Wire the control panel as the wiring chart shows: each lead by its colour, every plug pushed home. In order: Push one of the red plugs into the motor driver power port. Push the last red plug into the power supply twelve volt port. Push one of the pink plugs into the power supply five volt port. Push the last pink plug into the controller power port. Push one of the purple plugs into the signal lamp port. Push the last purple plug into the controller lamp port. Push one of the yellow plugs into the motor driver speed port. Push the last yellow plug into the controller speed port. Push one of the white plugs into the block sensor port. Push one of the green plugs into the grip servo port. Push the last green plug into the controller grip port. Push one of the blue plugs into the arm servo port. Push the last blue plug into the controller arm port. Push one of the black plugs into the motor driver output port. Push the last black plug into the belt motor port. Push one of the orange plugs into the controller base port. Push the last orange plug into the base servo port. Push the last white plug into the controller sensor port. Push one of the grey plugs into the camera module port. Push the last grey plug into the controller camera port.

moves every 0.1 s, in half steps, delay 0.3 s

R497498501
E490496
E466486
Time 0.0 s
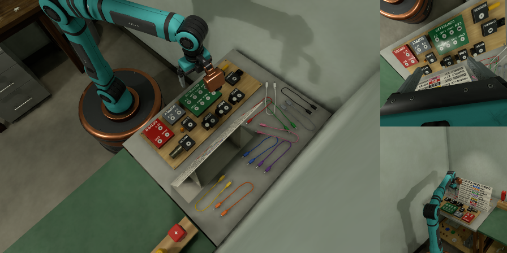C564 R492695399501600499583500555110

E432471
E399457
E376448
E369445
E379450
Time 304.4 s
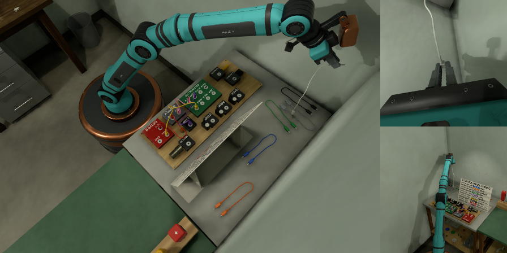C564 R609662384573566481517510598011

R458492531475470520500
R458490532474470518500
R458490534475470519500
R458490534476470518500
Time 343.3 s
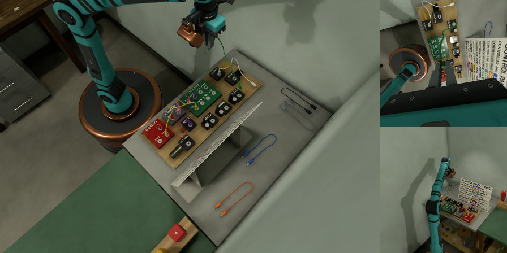C564 R505660409504600501571498429011

R482502507
R486500506
R487498504
R490498504
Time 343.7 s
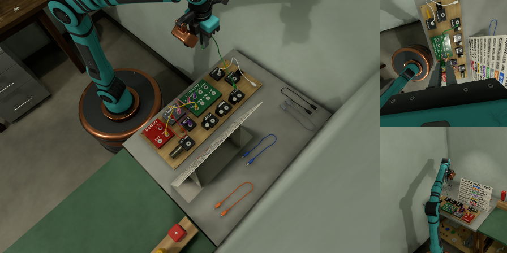C564 R501661411503600503570500429011

hold
hold
R497498500
hold
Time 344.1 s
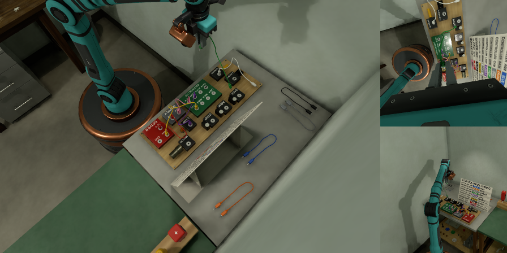C564 R499662412503600503570500429011

hold
hold
hold
hold
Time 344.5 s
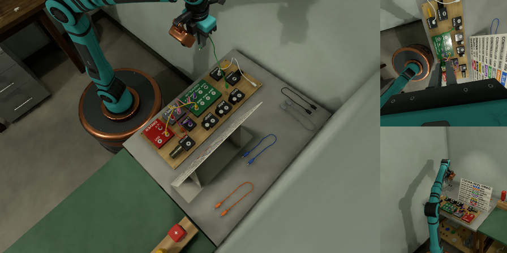C564 R499662412503600503570500429011

hold
hold
hold
hold
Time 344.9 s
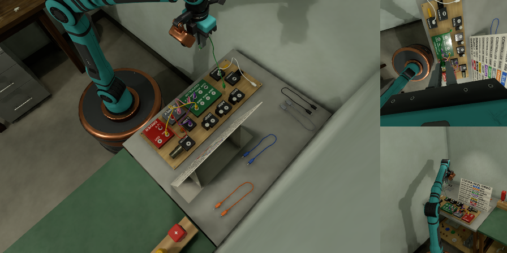C564 R499662412503600503570500429011

hold
hold
hold
hold
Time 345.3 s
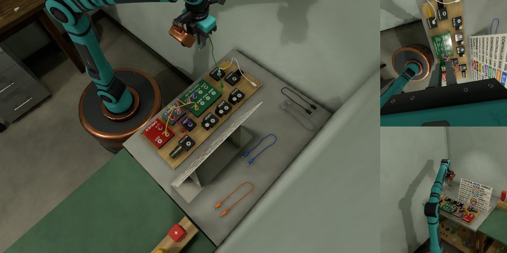C564 R499662412503600503570500429011

hold
hold
hold
hold
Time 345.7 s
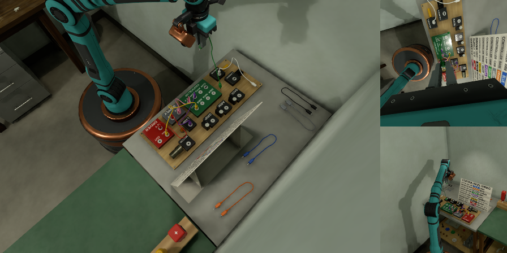C564 R499662412503600503570500429011

hold
hold
hold
hold
